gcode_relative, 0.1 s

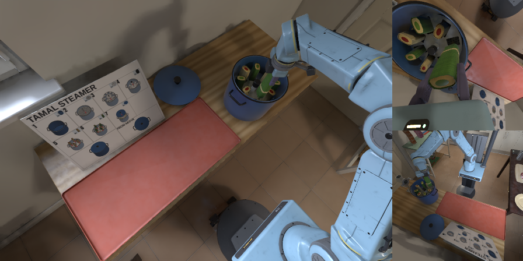R 560 -275 1120, -10 -8 -99, -70 71 1, 42. Base. Camera 457 237 1655, 23 -30 -93, -65 -76 8

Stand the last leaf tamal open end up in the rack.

G91 G1 X0.0 Y0.0 Z-2.8 A0.0 B-0.1 C-0.2 S32.6
